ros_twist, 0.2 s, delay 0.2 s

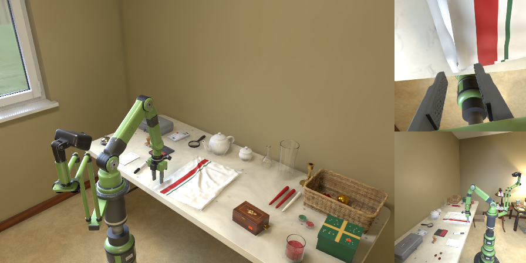R 198 244 50, -3 -4 -100, 81 -59 0, 43. Camera 363 -1301 1153, 3 89 -45, 100 -4 0

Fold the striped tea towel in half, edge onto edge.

twist: {linear: {x: 0.024, y: 0.019, z: -0.057}, angular: {x: -0.01, y: 0.01, z: -0.08}}
gripper: {position: 0.030}
